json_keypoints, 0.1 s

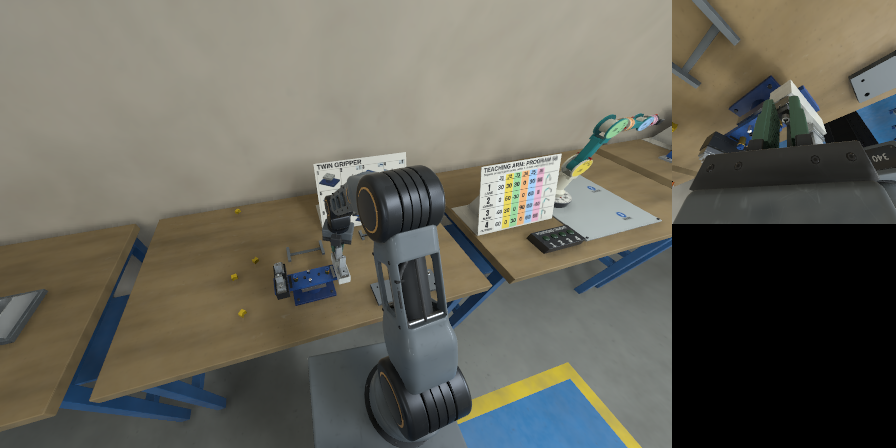R 498 61 146, 0 0 -100, -36 -93 0, 16. Base. Head -10 46. Camera 19 153 763, 68 -12 -72, -17 -98 0
{"arm": {"points": [498.5, 60.4, 266.0, 504.6, 77.6, 146.1, 491.5, 44.4, 146.0]}, "base": [0.0, 0.0, 0.000], "head": [-0.175, 0.803]}

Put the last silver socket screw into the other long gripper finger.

{"arm": {"points": [499.2, 55.2, 280.8, 505.7, 72.3, 160.9, 492.8, 39.0, 160.7]}, "head": [-0.172, 0.804]}
